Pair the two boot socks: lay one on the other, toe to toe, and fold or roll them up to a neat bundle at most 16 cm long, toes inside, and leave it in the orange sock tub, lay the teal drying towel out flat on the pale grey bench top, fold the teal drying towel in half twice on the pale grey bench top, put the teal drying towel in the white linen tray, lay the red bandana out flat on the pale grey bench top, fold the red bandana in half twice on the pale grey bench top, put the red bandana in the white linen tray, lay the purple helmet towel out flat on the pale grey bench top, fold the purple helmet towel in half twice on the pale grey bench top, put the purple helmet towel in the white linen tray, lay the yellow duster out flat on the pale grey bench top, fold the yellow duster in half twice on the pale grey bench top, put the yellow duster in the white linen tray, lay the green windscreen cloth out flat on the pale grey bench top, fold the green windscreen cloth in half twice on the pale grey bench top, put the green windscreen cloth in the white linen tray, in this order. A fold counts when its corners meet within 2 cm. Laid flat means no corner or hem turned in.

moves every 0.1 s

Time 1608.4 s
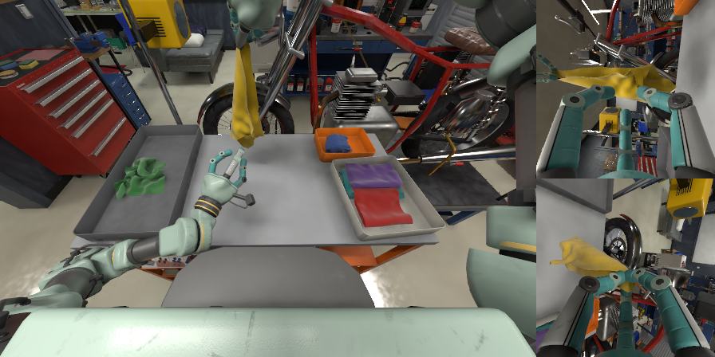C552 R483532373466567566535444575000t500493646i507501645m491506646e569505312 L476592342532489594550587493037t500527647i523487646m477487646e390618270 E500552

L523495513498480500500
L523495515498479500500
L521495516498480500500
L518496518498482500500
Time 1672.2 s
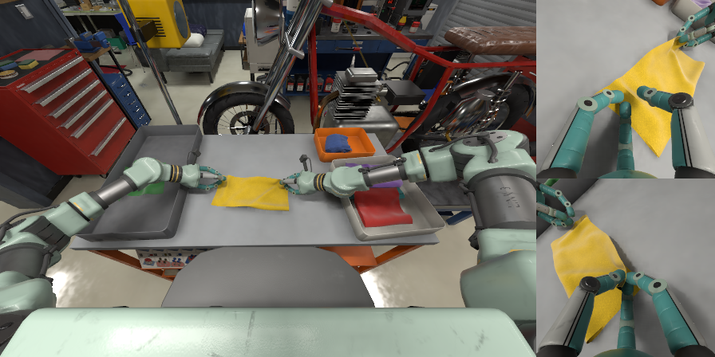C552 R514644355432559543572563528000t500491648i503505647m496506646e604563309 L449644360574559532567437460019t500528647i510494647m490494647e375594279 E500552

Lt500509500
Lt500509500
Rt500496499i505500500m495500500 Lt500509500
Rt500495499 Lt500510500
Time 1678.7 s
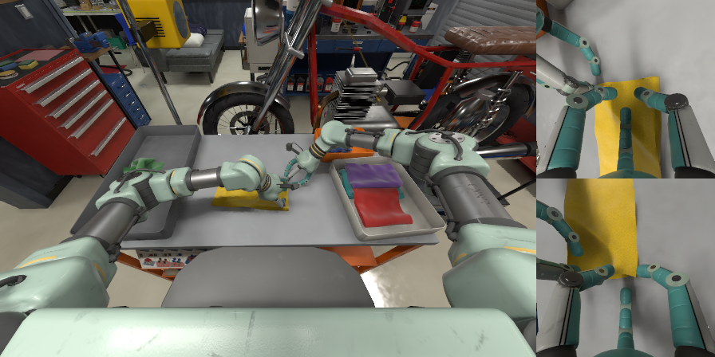C552 R519645360445582484554550568037t500473647i523513646m477513646e589569316 L510641339541586529532516407029t500523647i520489646m480489646e417595311 E500552

L515504495
L507501496
R498498499
hold
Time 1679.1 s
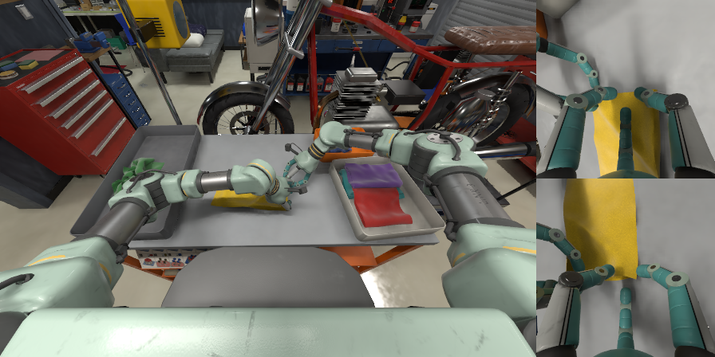C552 R518645359445582484554550568037t500473647i523513646m477513646e588570316 L514643338540587530531518407029t500523647i520489646m480489646e421597312 E500552

R499498499 L499499499500501500500
hold
hold
hold
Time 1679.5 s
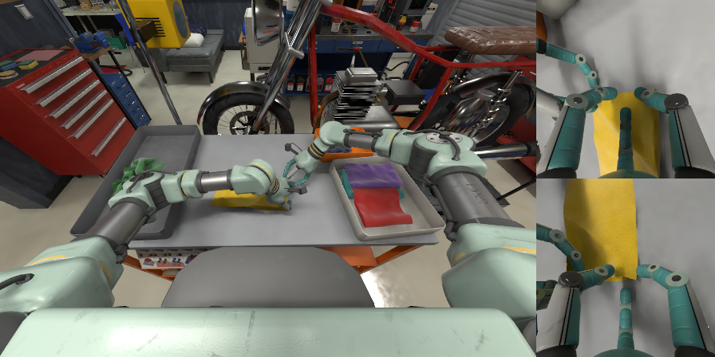C552 R518645360445582484554550568037t500473647i523513646m477513646e588570316 L514643338540587529530518406029t500523647i520489646m480489646e421597312 E500552

R498499498
R496499498
R493499498
R491498498
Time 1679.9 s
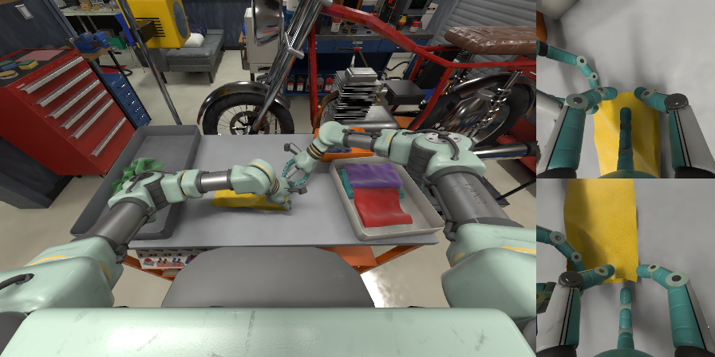C552 R517645359445582484554550568037t500473647i523513646m477513646e588570316 L514643338540587530530518406029t500523647i520489646m480489646e421597312 E500552

R491498498
R490498498
R490499498
R490499498
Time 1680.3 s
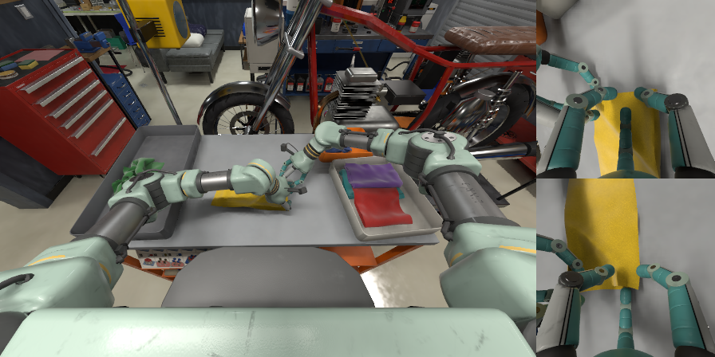C552 R514645359445582484554549568037t500473647i523513646m477513646e586570317 L514643338540587530530518406029t500523647i520489646m480489646e421597312 E500552

R490499498
R491500499
R494501499
R497502499
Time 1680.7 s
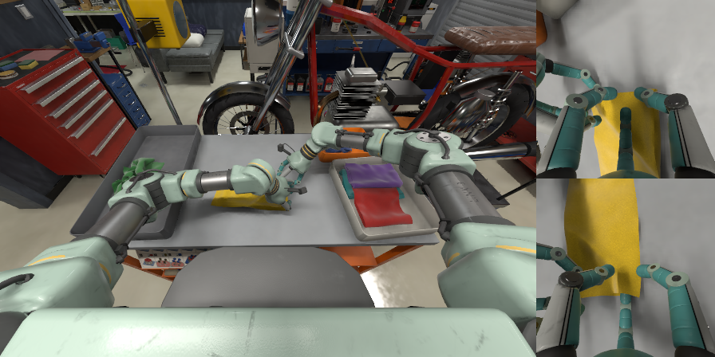C552 R511646359445582484554550568037t500473647i523513646m477513646e584570317 L514643338540587530530518406029t500523647i520489646m480489646e421597312 E500552

hold
hold
Rm499501501
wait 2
Rm498502501 L498499499497501498500
L497499500494502496500
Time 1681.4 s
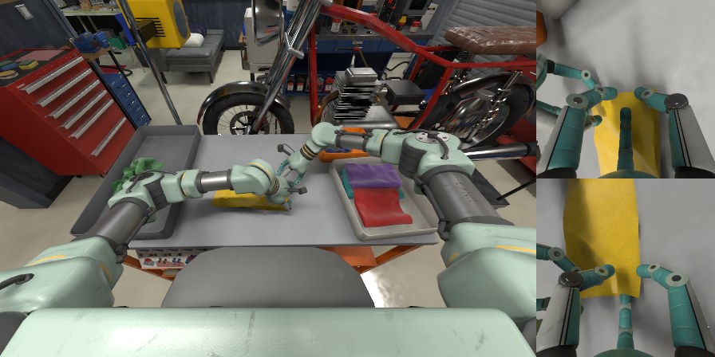C552 R511646359445582484555549568036t500473647i523513646m478512646e584570318 L514643338541587529530517406029t500523647i520489646m480489646e421597312 E500552

L494500501490503493500
R499499498m497502501 L493501502488504491500
Rm497503502 L493503502487504490500
L495503501488504491500
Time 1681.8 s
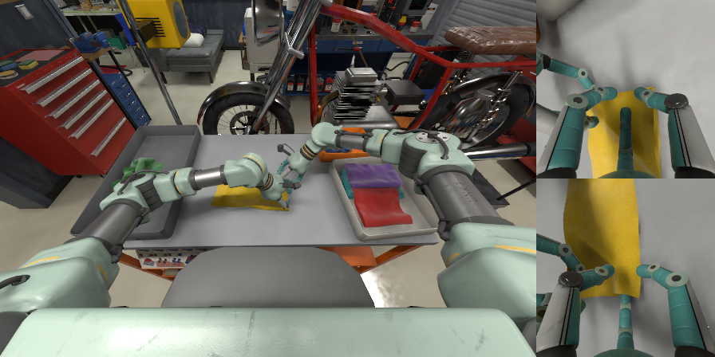C552 R511646359445582484554549568036t500473647i523513646m478512646e584570318 L513643339547586519528505404029t500523647i520489646m480489646e416597310 E500552

Rm497503502 L496505500491503494500
Rm497503501 L498506499
L499507499
Rm496503501 L499505499
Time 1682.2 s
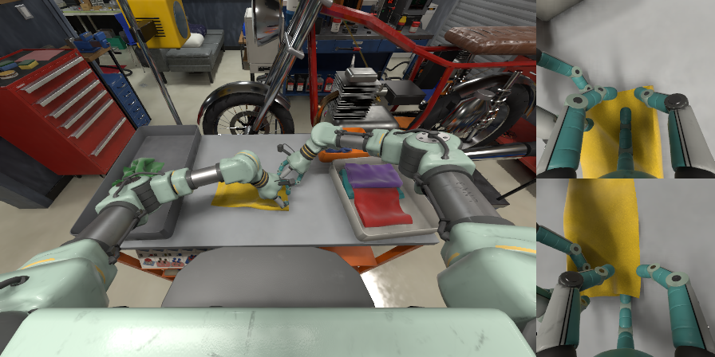C552 R511646359445582484555549568036t500473647i523513646m478513647e584570318 L512646339554584509525494403029t500523647i520489646m480489646e415598309 E500552

hold
L499501499
hold
Rm496504501
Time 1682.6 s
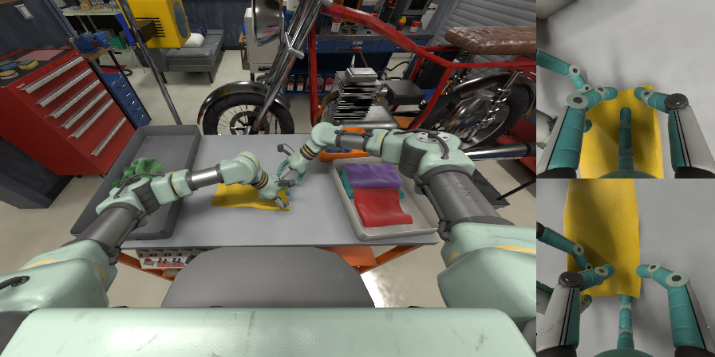C552 R511646359445582484555549568036t500473647i523513646m478513646e584570318 L512647339554584509525494403029t500523647i520489646m480489646e415598309 E500552

L500499499
hold
Rm496504502
L501498498
Rm495504502 L501498496
L501498494
L500499493
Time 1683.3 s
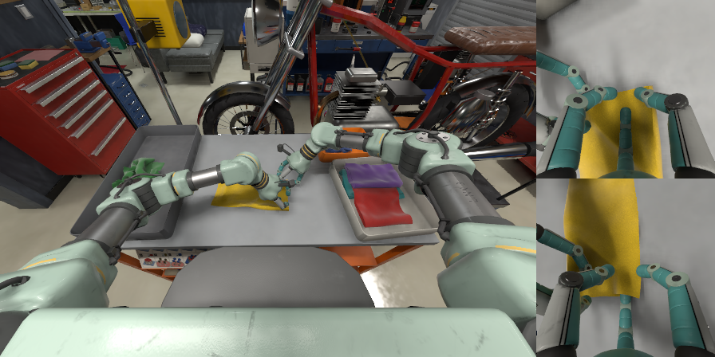C552 R511646359445582484554549568037t500473647i523513646m477513646e584570318 L512647338553584509525494403029t500523647i520489646m480489646e415598309 E500552

L500499493
L500499493
L501499494
L501499494
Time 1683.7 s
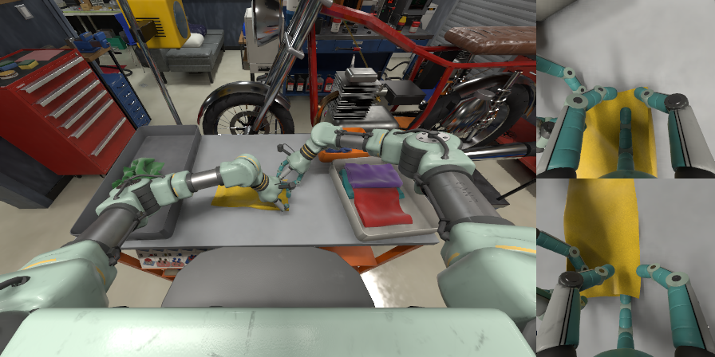C552 R511646359445582484554549568037t500473647i523513646m477513646e584570318 L512647336553584509525494403029t500523647i520489646m480489646e415599308 E500552

L501499494
L501498494
L501499495
L500499496
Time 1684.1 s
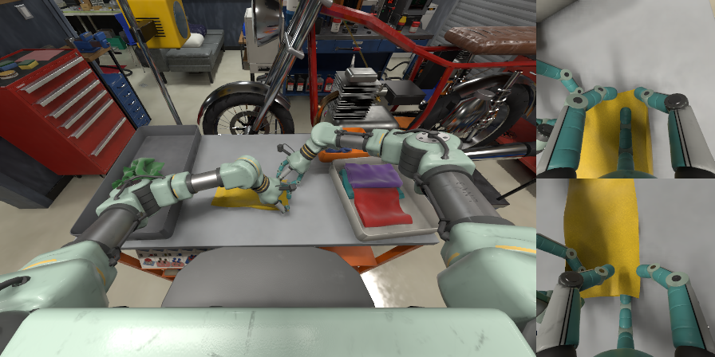C552 R511646359445582484554549568037t500473647i523513646m477513646e584570318 L513647335553584509525494403029t500523647i520489646m480489646e415599308 E500552

hold
hold
hold
L500497500
L499496501
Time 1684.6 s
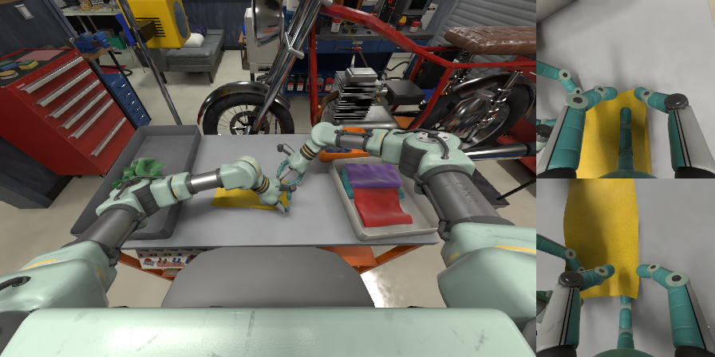C552 R511646359445582484554549568037t500473647i523513646m477513646e584570318 L513647335553584509525494403029t500523647i520489646m480489646e414599308 E500552

Rm494504502 L499494504
L499494505
L498496507
L498498507
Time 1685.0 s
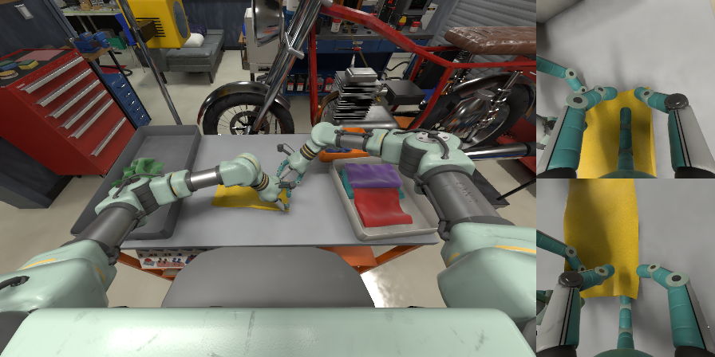C552 R511646359445582484554549568037t500473647i523513646m477513647e584570318 L512646337553584509525494403029t500523647i520489646m480489646e414598309 E500552

L498501506
L499503505
L500504503
L500504501
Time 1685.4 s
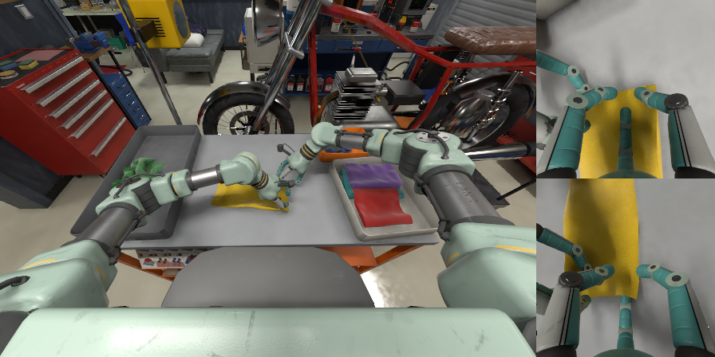C552 R511646359445582484554549568037t500473647i523513646m477513647e584570318 L512647338553584509525494403029t500523647i520489646m480489646e415598309 E500552

L500502499
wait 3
Lm499499501
Rm495505502
L500499497
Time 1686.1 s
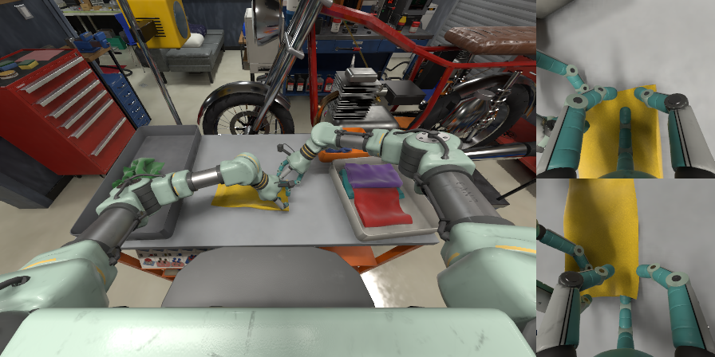C552 R511646359445582484554549568037t500473647i523513646m477513647e584570318 L512647338553584509525494403029t500523647i520489646m481489646e415599308 E500552

L500499496
L501499495m498500501
L501499494
L502500494m497500501
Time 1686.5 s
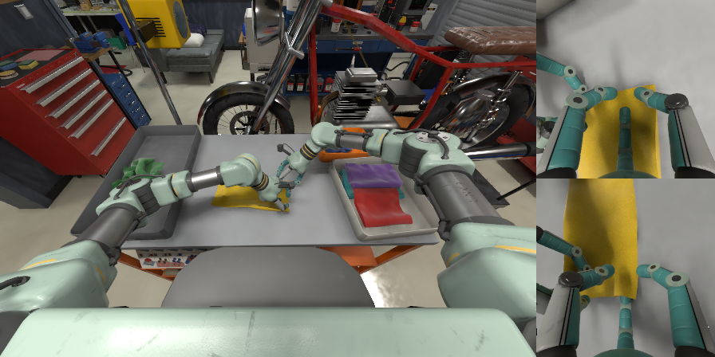C552 R511646359445582484555549568037t500473647i523513646m477513647e584570318 L512647337553584509525494403029t500523647i520489646m481488646e415599308 E500552

L502500493
L501500493
L501500493
Lm496501501
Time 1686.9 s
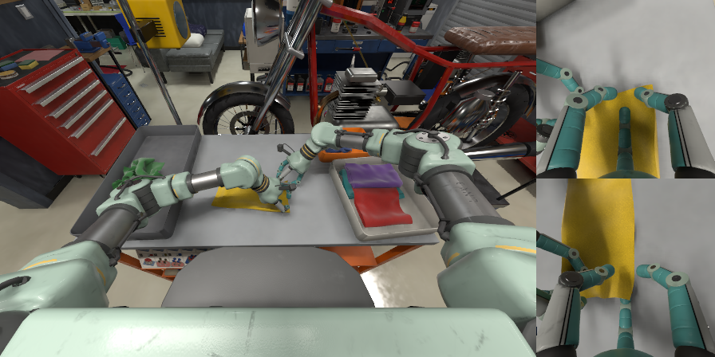C552 R511646359445582484555549568037t500473647i523513646m477513647e584570318 L512647336553584509525494403029t500523647i520489646m482488646e415599308 E500552

L500500496
L500500497
Lm495501501
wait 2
R501499499 L500496498
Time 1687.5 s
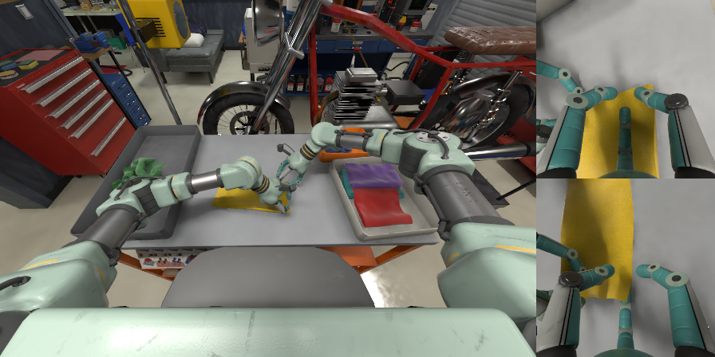C552 R511646359445582484555549568037t500473647i523513646m477513647e584570318 L512647335553584509525494403029t500523647i520489646m482488646e415599308 E500552

R502499498 L500493499m494501502
R505498499 L500488500
R507497499m496504501 L499484501
R509497499 L497482501m502500499
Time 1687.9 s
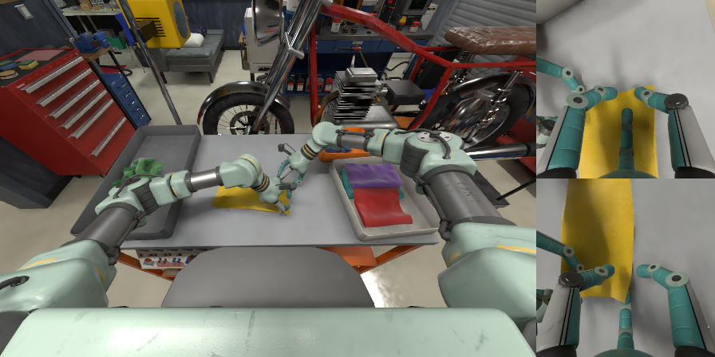C552 R512645359445582484554549568038t500473647i523513646m476514647e585570317 L512645335553584509525494403032t500523647i520489646m476489648e414598309 E500552

R510498499 L494482502m504499499
R511498499m498503501 L491484501
R511499499m499502500 L489486501
R510499499m500501500 L490489501
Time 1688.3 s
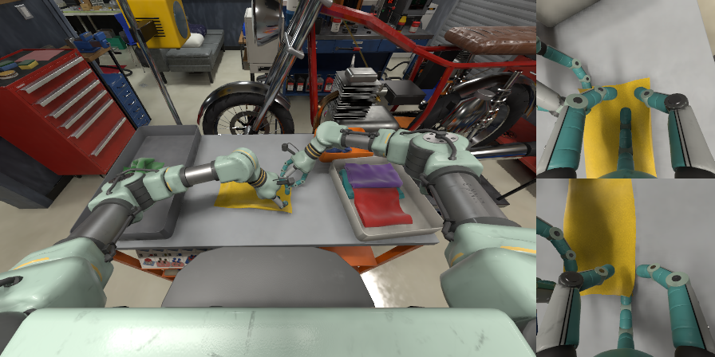C552 R516645359445582484554549568039t500473647i523513646m475516647e587570316 L510640336553584509525494403030t500523647i520489646m480488647e412594310 E500552

R509499499 L491492500
hold
Rm501500500 L497497499
Rm501499500
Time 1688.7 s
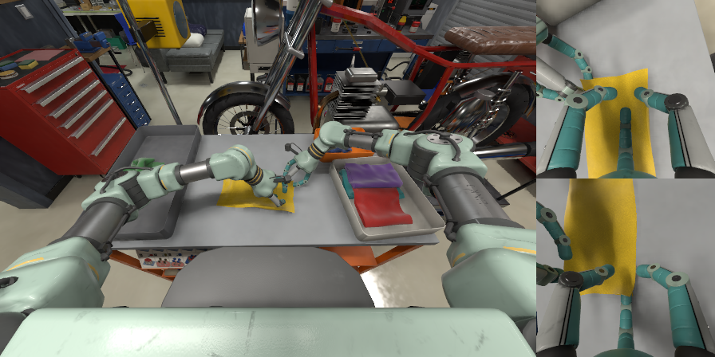C552 R518645359445582484554550568039t500473647i523513646m475516647e589570316 L508638336553584509525494403030t500523647i520489646m480488647e410593310 E500552

hold
Rm501498500
hold
hold
hold
R499498498
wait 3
R502498498t500496500i504502500m497502500 L492497502501501501500t500504499i503498500m497498499
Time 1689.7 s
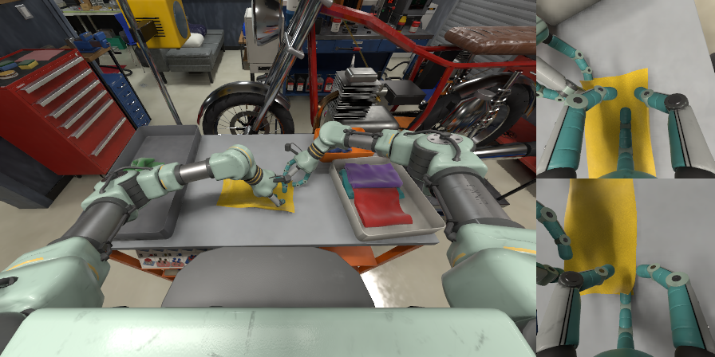C552 R518645359445582484554549568037t500473647i523513646m476514647e589570316 L508638336553584509525494403030t500523647i520489646m480488647e410593310 E500552

R505497498t500488500i511506500m490506500 L483495505501502503500t500512499i510494500m490494499
R508496498t500480500i518510500m483510500 L471493509502504506500t500520500i517490500m483490500
R509494498t500482500i516509500m484509500 L462492511502506508500t500522500i520489500m481489500
R510494498m486508500 L457492512502507509500t500515500m486492500e479482499
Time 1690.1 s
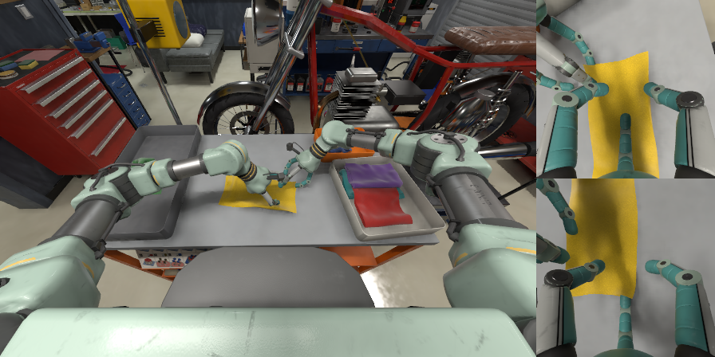C552 R520644359445582484554549568069t500456647i537522647m465519647e590569315 L500637339549587508522497402064t500541647i534480647m466480647e406589310 E500552

R509494498m488508499 L454491513502507510500i508495500e479482498
R507494497m490507499 L454492514502508510500e481482498
R505492496501498500500m492506499 L455492514502509511500e484480498
R502491494505493498500 L458495512502510511500
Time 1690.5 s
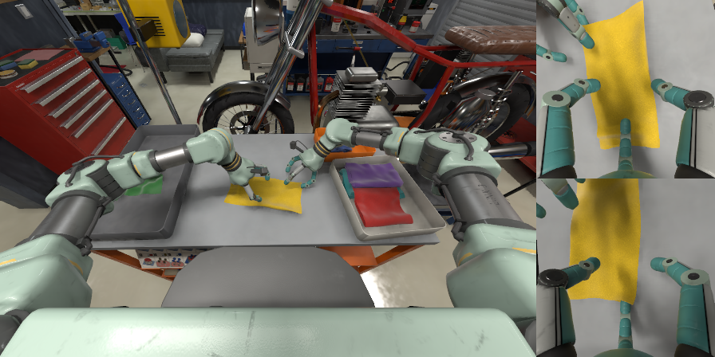C552 R522642359445582484554549568084t500451647i542524646m454526646e593568314 L485634344540591507513501401081t500549646i542476647m458476646e399582309 E500552

R500490493509487497500m498502500 L462496510502510510500
R497490492512483495500m504498501 L466498507502511509500
R495490490514481495500m505497501 L467499506502511508500
R493490488514481495500m505497501 L469499506501511508500
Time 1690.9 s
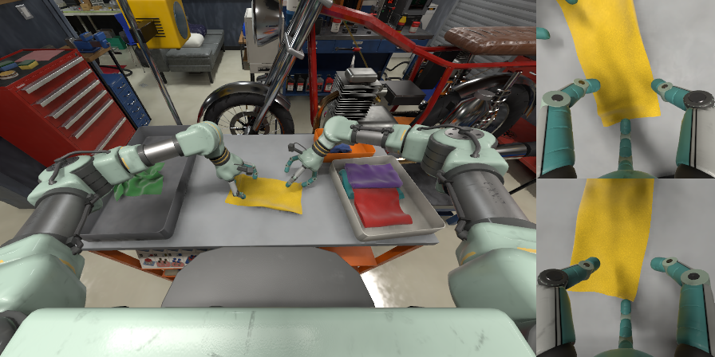C552 R522640357451586485544539581083t500451647i542524646m455526646e593565314 L473634347531595504501504400081t500549646i542476647m458476646e395578308 E500552

R491490486514481495500e497486504 L470500506501511508500
R489490485514481495500 L472500506501510508500
R487490485514480495500 L474500505502511509500
R485489483514480495500 L475501504502511509500
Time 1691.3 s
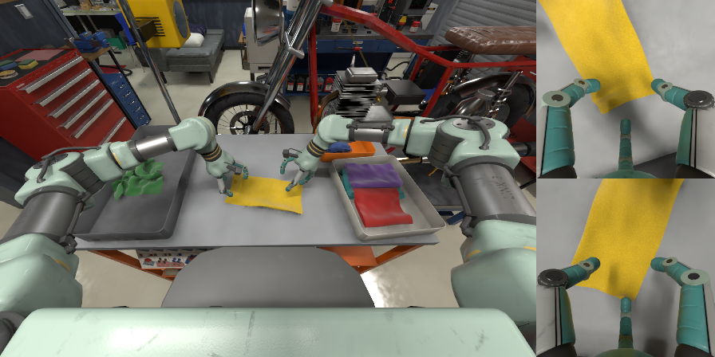C552 R519637353459591490527523594081t500451647i542524646m458525647e593559315 L464634349523597502488505401081t500549646i542476647m458476646e392575307 E500552

R483488483514481495500 L478500504502511508500
R485490483512484496500 L482501502501509507500
R487491486509488497500 L488500501501507505500
R492494491505493498500 L493500500
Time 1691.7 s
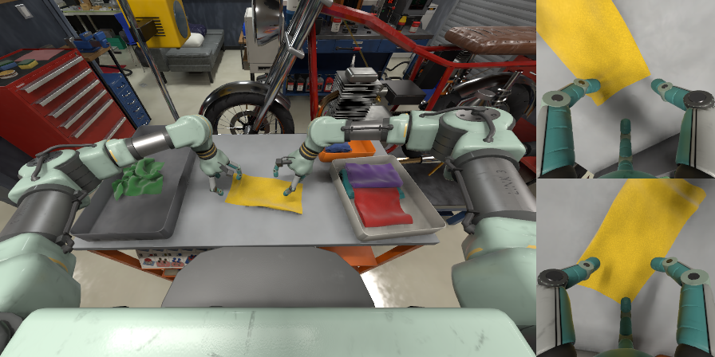C552 R515634348465594496509508599081t500451647i542524646m458525647e592555316 L457635350515599502477505403081t500549646i542476647m458476646e392574307 E500552

R496496495
hold
L500499499500500501500
hold
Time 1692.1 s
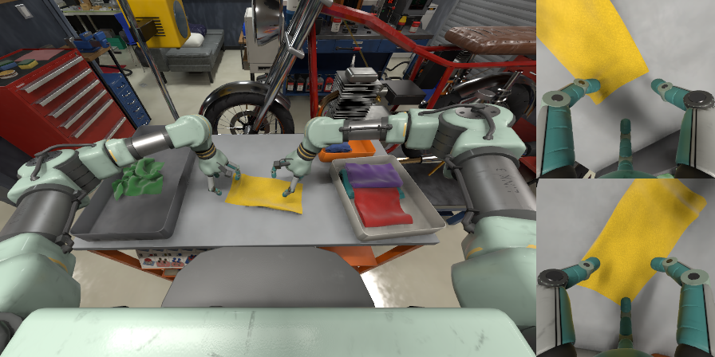C552 R514634347466594496506506600081t500451647i542524646m458525647e591555316 L456635351514599502475505403081t500549646i542476647m458476646e391573307 E500552

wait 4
R501499499
hold
hold
R501499498501499499500 L501499499501504500500
